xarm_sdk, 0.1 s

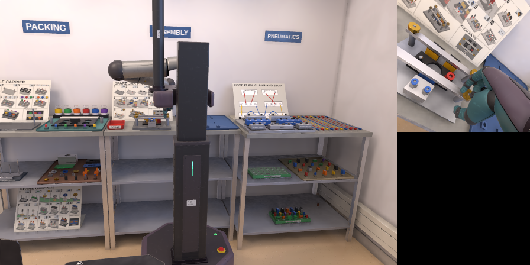R 401 105 86, 0 1 -100, 100 1 0, 17, tips 15 23 124, 17 68 125, 6 43 74, -10 41 66, -22 39 60. Base. Camera -1489 189 472, 96 -15 -25, -15 -99 3
arm.set_servo_cartesian([400.9, 105.3, 86.3, -179.9, -0.4, 90.4])
arm.set_gripper_position(152)
arm.move_thumb(15.0, 23.4, 124.2)
arm.move_index(16.9, 67.7, 124.9)
arm.move_middle(6.2, 43.3, 74.3)
arm.move_ring(-9.9, 40.6, 65.5)
arm.move_little(-21.6, 39.4, 59.7)
base.move(0.0, 0.0, 0.0)

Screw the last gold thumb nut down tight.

arm.set_servo_cartesian([404.3, 70.5, 86.8, -179.9, 0.0, 90.0])
arm.set_gripper_position(163)
arm.move_thumb(14.9, 23.4, 124.3)
arm.move_index(14.9, 70.7, 125.9)
arm.move_middle(6.2, 43.3, 74.4)
arm.move_ring(-9.9, 40.5, 64.7)
arm.move_little(-21.4, 39.4, 59.8)
base.move(0.0, 0.6, 0.1)
